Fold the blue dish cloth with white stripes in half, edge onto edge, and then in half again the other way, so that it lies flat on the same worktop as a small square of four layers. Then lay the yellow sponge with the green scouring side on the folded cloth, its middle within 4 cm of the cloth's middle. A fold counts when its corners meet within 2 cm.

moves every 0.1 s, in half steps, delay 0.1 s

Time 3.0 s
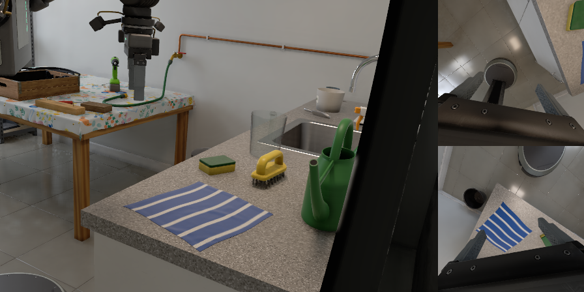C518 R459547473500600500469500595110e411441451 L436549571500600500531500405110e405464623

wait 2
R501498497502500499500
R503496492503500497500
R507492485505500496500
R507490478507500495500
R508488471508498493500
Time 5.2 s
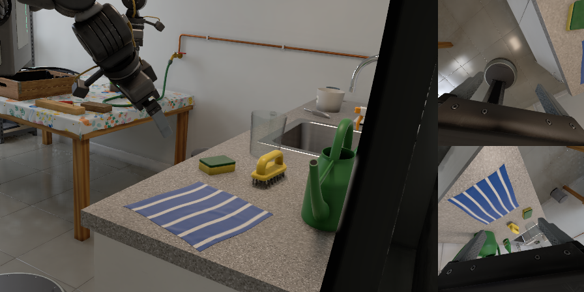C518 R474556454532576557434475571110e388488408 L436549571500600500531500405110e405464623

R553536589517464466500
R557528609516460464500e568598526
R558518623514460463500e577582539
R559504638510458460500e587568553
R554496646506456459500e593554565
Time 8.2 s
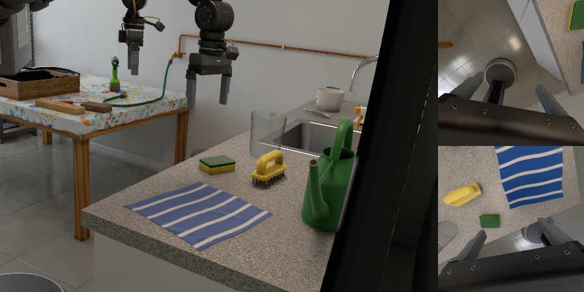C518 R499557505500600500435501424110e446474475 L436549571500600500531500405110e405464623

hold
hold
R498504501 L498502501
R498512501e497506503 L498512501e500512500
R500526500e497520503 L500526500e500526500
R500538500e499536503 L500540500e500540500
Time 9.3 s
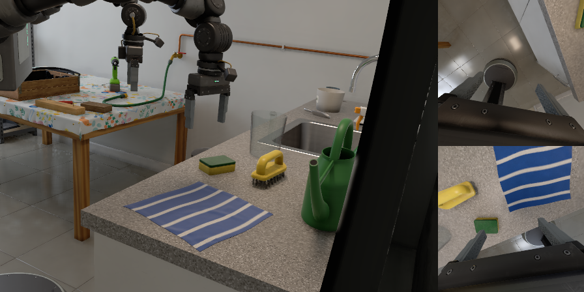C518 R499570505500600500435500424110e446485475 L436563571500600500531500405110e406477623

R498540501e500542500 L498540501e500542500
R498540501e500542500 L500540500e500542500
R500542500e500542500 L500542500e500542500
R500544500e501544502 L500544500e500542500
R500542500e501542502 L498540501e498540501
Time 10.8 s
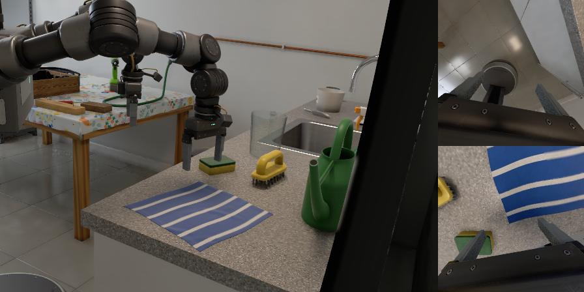C518 R499597505500600500435500424110e446513476 L436589571500600500531500405110e405504623

hold
R500510500500500500460
R499520503500500500460
R497528503500500500460
R497528503500500500460
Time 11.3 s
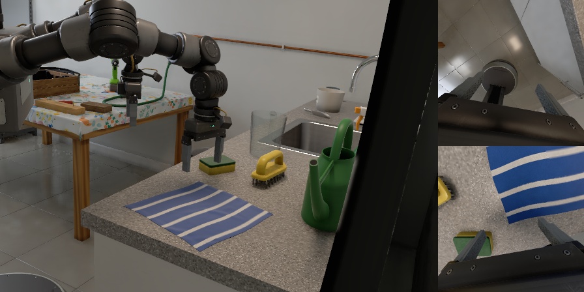C518 R499599506500600500435500424105e446514475 L436589571500600500531500405110e405504623

R496526501500500500460
R497526503500500500460
R497526503500500500465
R499524503
R498526501
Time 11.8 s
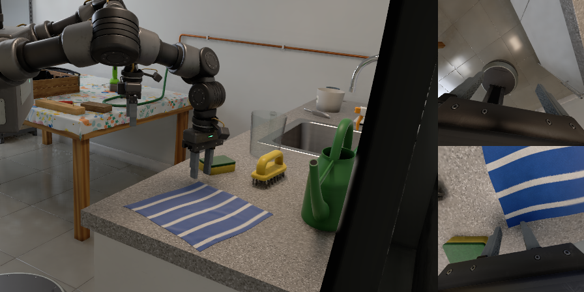C518 R498606506500600500435500424033e447518475 L436589571500600500531500405110e405504623

R498528501
R499528503
R501524502
R500520500
hold
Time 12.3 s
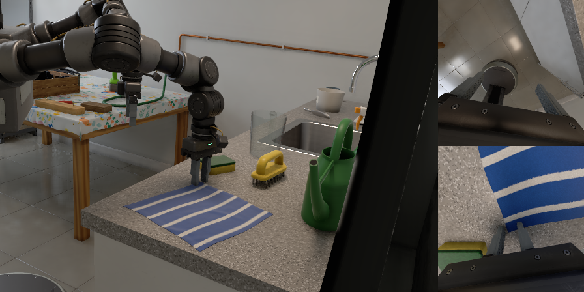C518 R498611506500600500435500424027e448521475 L436589571500600500531500405110e405504623

R500520500
hold
hold
R500512500
R500506500500500500474
hold
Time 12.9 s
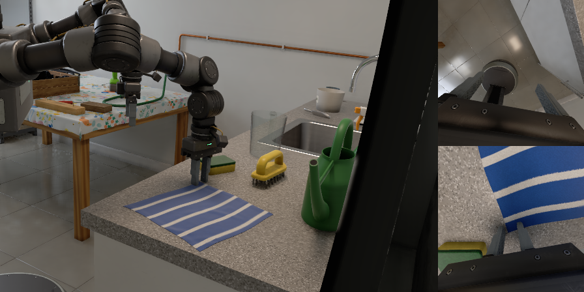C518 R498611506500600499435500424026e449521475 L436589571500600500531500405110e405504623

hold
hold
R500506500
hold
hold
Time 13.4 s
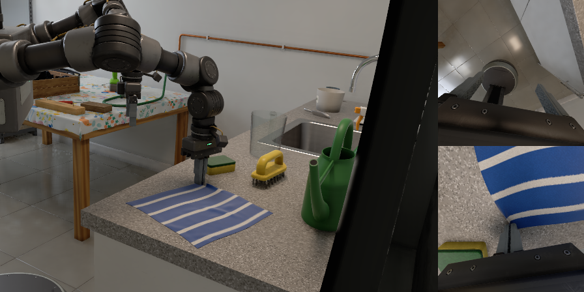C518 R498611507500600499435500424002e449521475 L436589571500600500531500405110e405504623

hold
hold
R491490486506500498500
R479470472510500494500
R468450456514502491500
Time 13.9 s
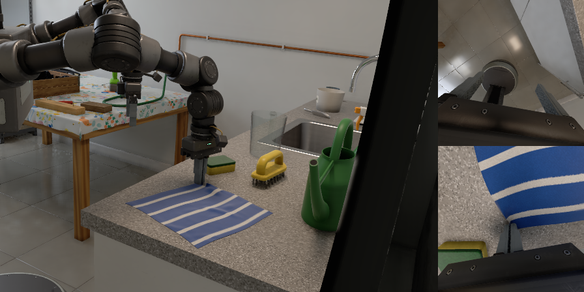C518 R497610506501600500435501424002e448521473 L436589571500600500531500405110e405504623

R462438450515500488500
R459434449515500488500
R460434451517500487500
R460434451517500487500
R458436447515500488500
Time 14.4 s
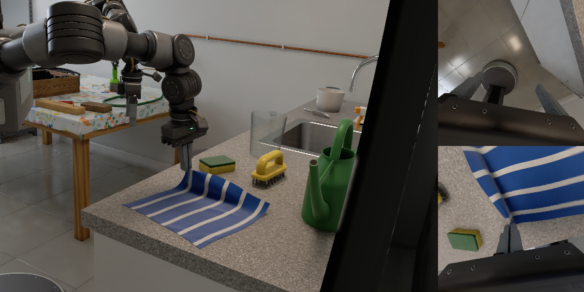C518 R488595494512598513435518426002e434516446 L436589571500600500531500405110e405504623

R457446444517500487500
R454466442518500485500
R454506447518500485500
R455540451518500485500 L500500500
R456560453518500487500
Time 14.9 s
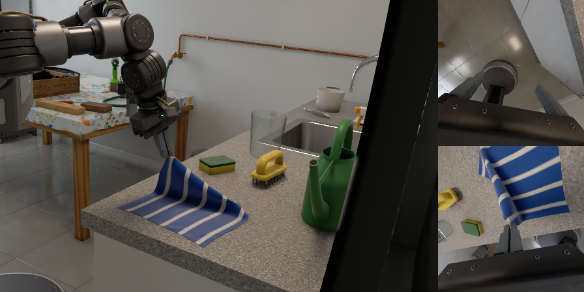C518 R477585480525593527439537430002e413524422 L436589571500600500531500405110e405504623

R457562454518500487500
R458560456518500487500
R459554460515500488500
R466546466509500490500
R472536472
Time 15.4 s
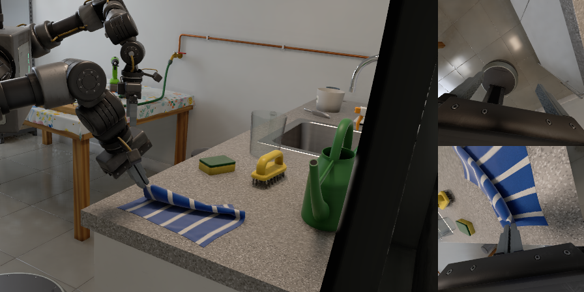C518 R466600468535584541444554437002e391550407 L436589571500600500531500405110e405504623

R478532476
R481528479e472512494
R489518487e479504495
Re493500498
hold
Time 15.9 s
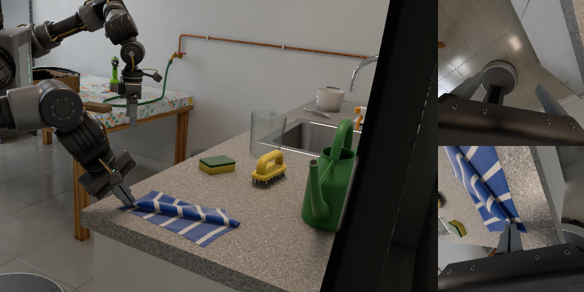C518 R460608462537583542446556438002e381558405 L436589571500600500531500405110e405504623

hold
hold
R498498501500500500514
hold
hold
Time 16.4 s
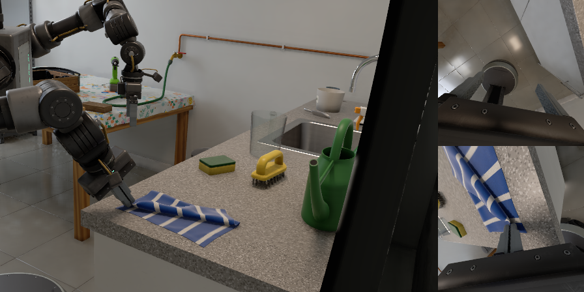C518 R460608462537583542446556438002e381558405 L436589571500600500531500405110e405504623

R500500500
R499500498
R491494488
R482486481
R479472480
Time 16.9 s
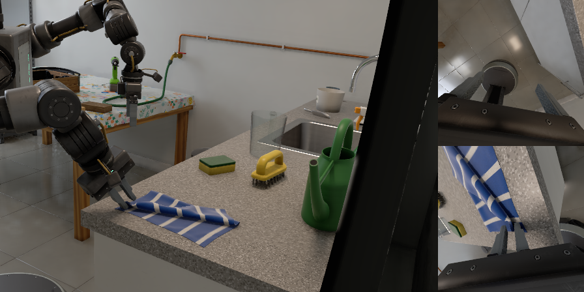C518 R459607462537583542446556438016e380558405 L436589571500600500531500405110e405504623

R487458483500498500510e488488496
R508448493494492500500e523458500
R529446504485486501500e559444508
R550460513477480502500
R561478519475474503500
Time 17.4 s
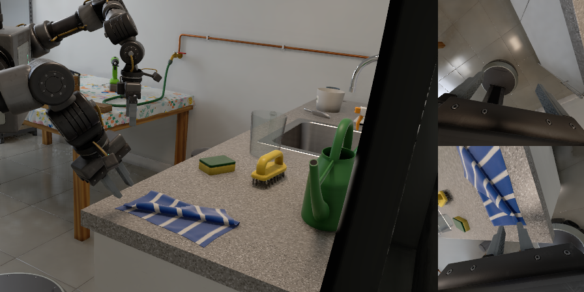C518 R459597458535584541449554433026e382553405 L436589571500600500531500405110e405504623

R565490520475472503500
R565492520475472503500
R565492520475472503500
R566492522476472505500e588432561
R567492524476472505500e582426569
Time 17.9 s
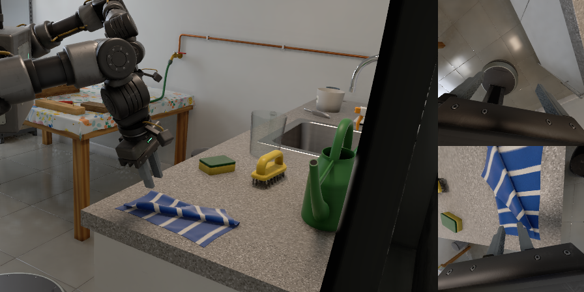C518 R476593463524593529467536413026e407538415 L436589571500600500531500405110e405504623

R568490521476472505500e579424579
R567496519479472506500e579440588
R570498520479470508500e580444602
R572504522479470508500e578454614
R575506523479470508500e580468630
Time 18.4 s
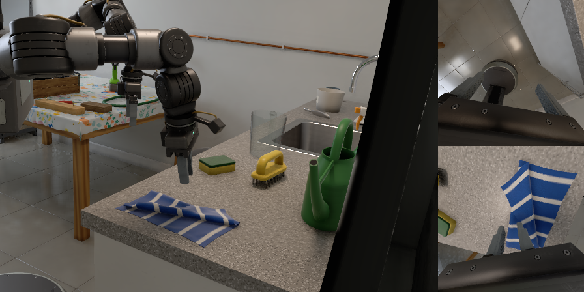C518 R493592468512598515489516402026e428521436 L436589571500600500531500405110e405504623

R575512523482472509500e581492645
R573516523485474510500e579518662
R558516518488478509500
R542512514491484505500e547552630
R523504509494492502500e525538576
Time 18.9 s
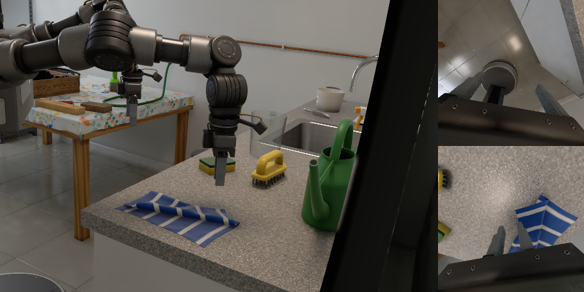C518 R511595474501600502513502401026e448521474 L436589571500600500531500405110e405504623

Re510518531
hold
hold
hold
R501516491500498500500
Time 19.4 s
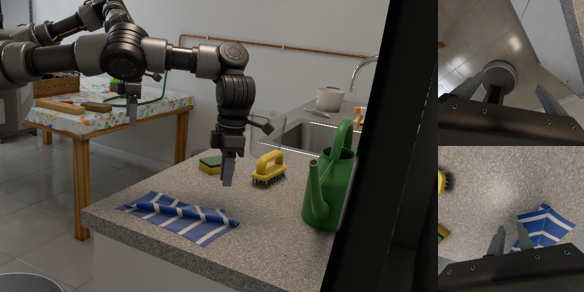C518 R514595475500600500517500401026e451525484 L436589571500600500531500405110e405504623

R499532481500496500500
R497546471500496500500
R496552467500496500500
R496546474500496500500
R498536484
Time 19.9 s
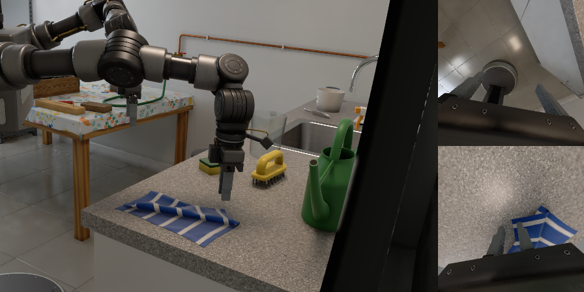C518 R514604470500600500519500402026e451530479 L436589571500600500531500405110e405504623

R500526496499498498500
R498524501
R498514501
hold
R500506500501500502474
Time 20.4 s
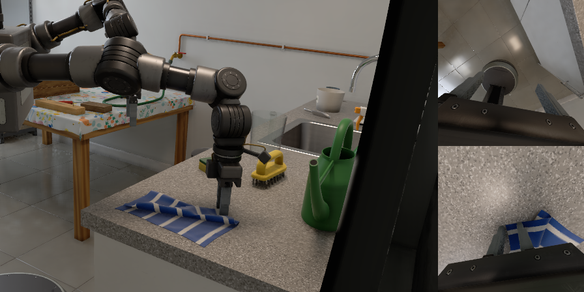C518 R514611468500600500521500402026e451533475 L436589571500600500531500405110e405504623

hold
hold
hold
hold
R499506498
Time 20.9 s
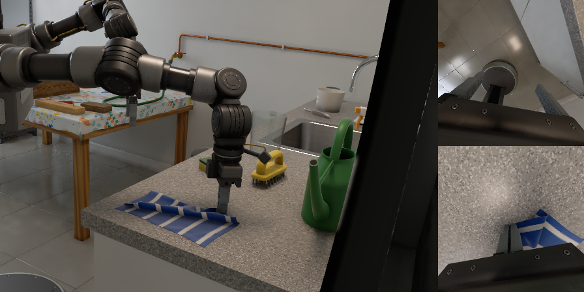C518 R514611468500600500521500402002e451533476 L436589571500600500531500405110e405504623

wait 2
R497490493505506496500
R494474485509514495500
R491454476514520492500
R486440473517526489500
R484430470521528488500
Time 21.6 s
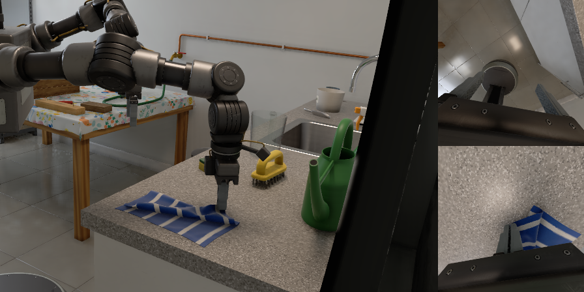C518 R513606465504600505513504401002e448529467 L436589571500600500531500405110e405504623

R484428470522528490500
R486430469522530491500
R487434466523530493500
R488456462525528493500
R488484457526528494500
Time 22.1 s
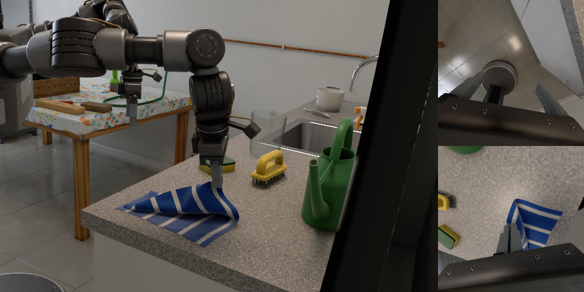C518 R509588457516596521489523403002e436522447 L436589571500600500531500405110e405504623

R489520449526528494500
R491544443526528496500
R492556441526528496500
R492554441526526496500
R493548447525522497500
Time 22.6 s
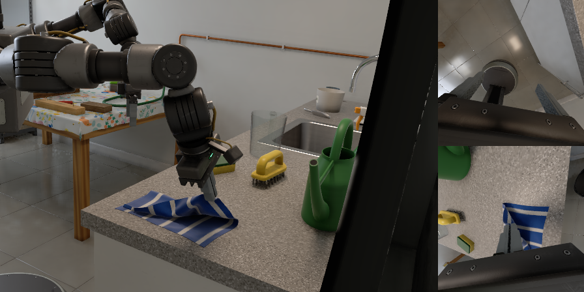C518 R507593444527589537467544416002e427531431 L436589571500600500531500405110e405504623

R494540455520518497500
R495536464512512498500
R495532465
R497528471
R499524475e509508507
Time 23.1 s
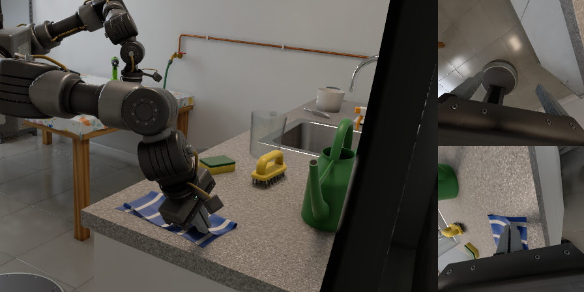C518 R505604432535582545458556429002e422539426 L436589571500600500531500405110e405504623

R498516484e504504505
R500506494e500500500
hold
hold
hold
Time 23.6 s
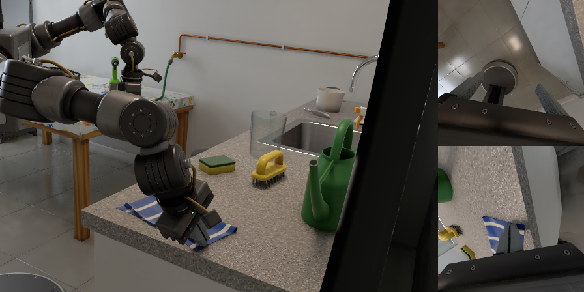C518 R505608428535582545458556429002e423540427 L436589571500600500531500405110e405504623

hold
R500500500500500500514
hold
hold
hold
R495496493
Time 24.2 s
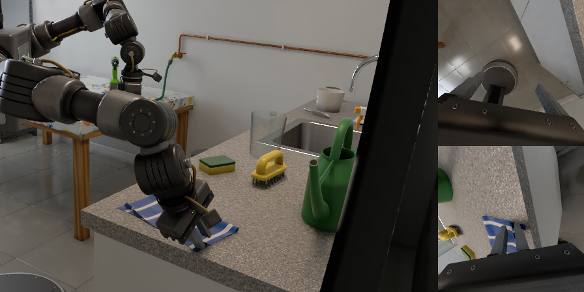C518 R505608428535582545458556429016e423540427 L436589571500600500531500405110e405504623

R487490482
R484476474
R484460476
R491450488497494497514
R498448501493482492500
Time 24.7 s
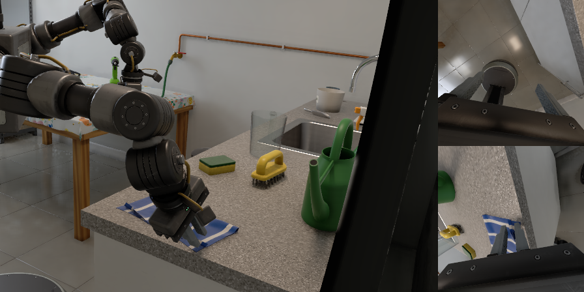C518 R502603424535582545458556429016e423538426 L436589571500600500531500405110e405504623

R502456510488472490500
R506468515485468489500
R506480517484468487500
R508486516486468486500
R508488516486468486500
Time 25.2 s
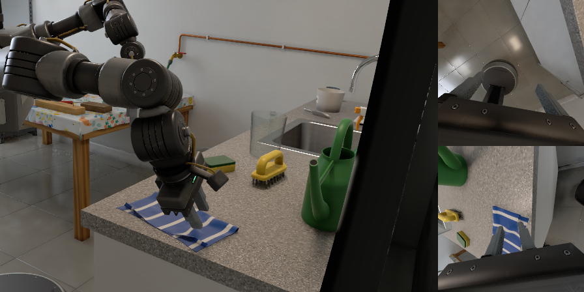C518 R503594426533584544481551416030e425531430 L436589571500600500531500405110e405504623

R508490516486466486500
R507488519484466487500
R507490519484466487500
R507490519486466486500
R509490518487466488500e515492518
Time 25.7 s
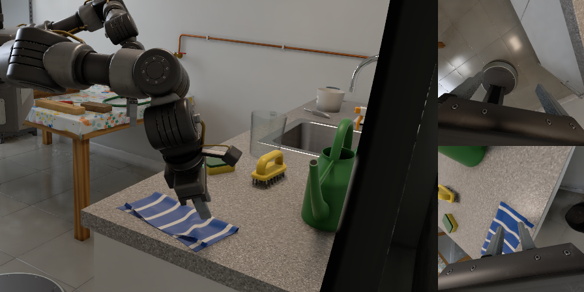C518 R505591430530586542513540409030e426527432 L436589571500600500531500405110e405504623

R509492518487468488500e519498521
R509494518487468488500
R507494519487466488500
R507494519487464488500e513492518
R507496519489466487500e513498518
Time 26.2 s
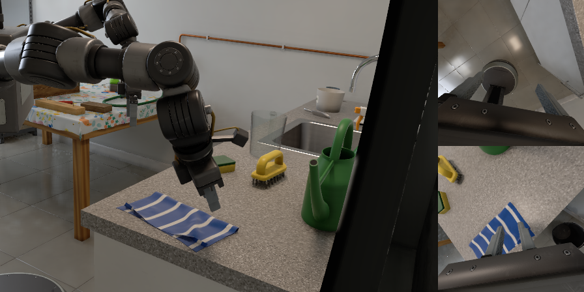C518 R507589435527588540543526414030e430525436 L436589571500600500531500405110e405504623

R510500520489466487500
R510504520489466487500
R510508522487466488500e511502513
R508510521488466490500e515504518
R508512521489466489500e516506520
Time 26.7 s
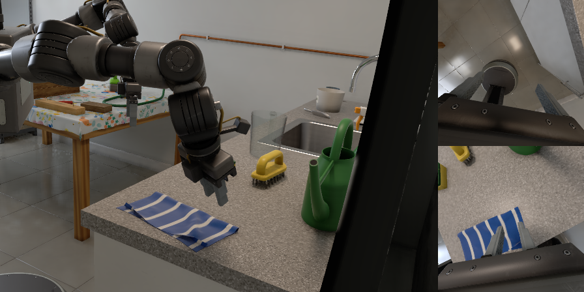C518 R510590440525589538570511430030e433525440 L436589571500600500531500405110e405504623

R509512518490470491500e512504515
R508508514493478492500e508504510
R503504507496488495500
hold
R500500500500498500500
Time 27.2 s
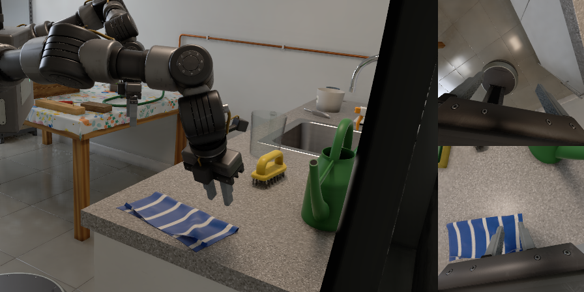C518 R512592444523590537585500447030e435526443 L436589571500600500531500405110e405504623

hold
R501500502
hold
hold
R497500497499508503492
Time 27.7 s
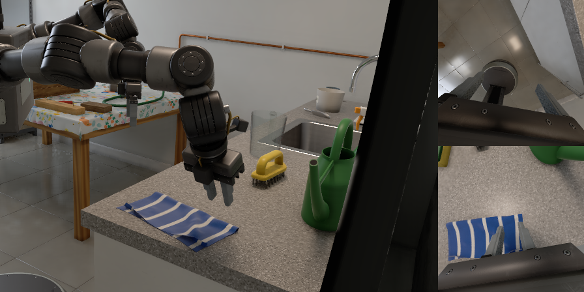C518 R512592444523590537585500448030e436526444 L436589571500600500531500405110e405504623

R496502495498516507500
R495504493500524511500
R495506491499530515500
R496506489498532516500
R496506489498534516500
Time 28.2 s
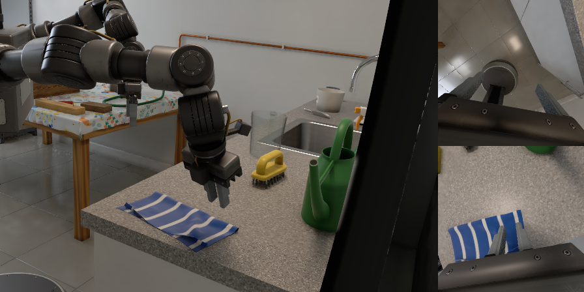C518 R511593442522592533576506435022e436527445 L436589571500600500531500405110e405504623

R493506488498536516500
R493506488497536514500
R494506490497534514500
R494506490497536514500
R494508490496536512500e501500504
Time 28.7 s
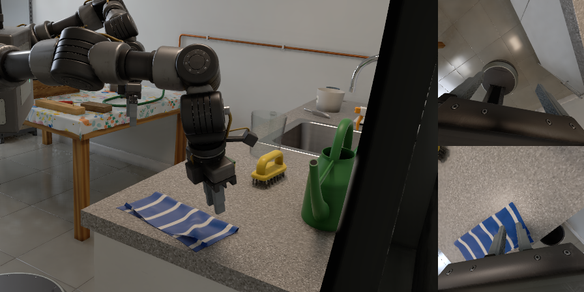C518 R509595439518595525551513415022e439528449 L436589571500600500531500405110e405504623

R493508488496536512500e499498498
R493506488498536511500e503500501
R493504488497536510500e501498504
R494506490495536510500e504502505
R494506490495536510500e505502507
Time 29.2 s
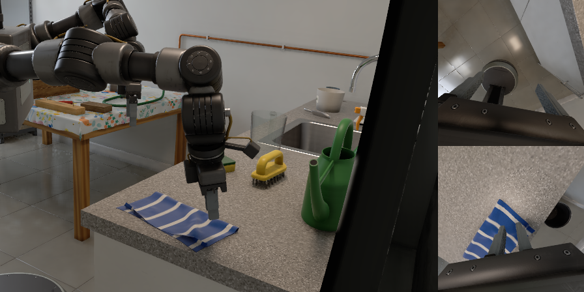C518 R508597436515597518519515403022e440528450 L436589571500600500531500405110e405504623

R494506490495536508500e503500507
R495506487495536508500e505502507
R493506488495538508500
R493506488494538507500
R495506487494538507500e501498504
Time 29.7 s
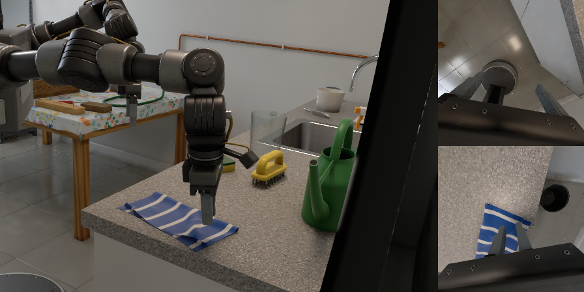C518 R506598433511599509486511402022e441528452 L436589571500600500531500405110e405504623

R493506488494536507500e505502507
R494506490493536505500
R494508490493536505500
R493514488493536505500e505508507
R496518489493534503500e499504498
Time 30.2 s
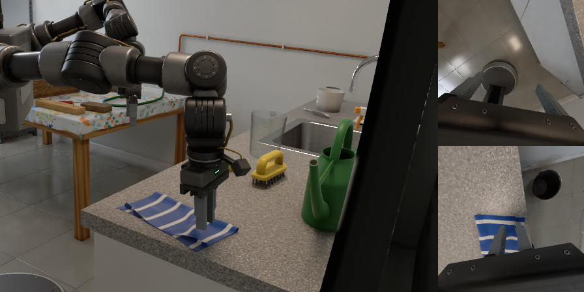C518 R505600430508600501454504411022e442530453 L436589571500600500531500405110e405504623

R496528491494524502500
R497536497498514501500
R497536499
R500528500
R500516500
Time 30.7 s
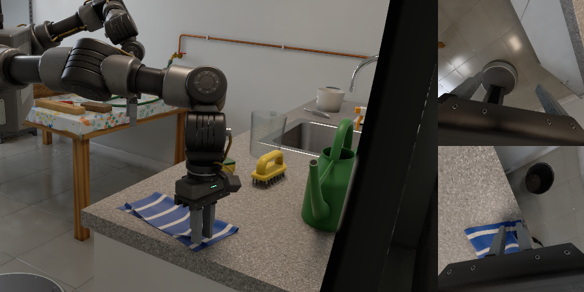C518 R504608428505600496438500422022e442533452 L436589571500600500531500405110e405504623

hold
hold
R500498500500500500478
R500500500
hold
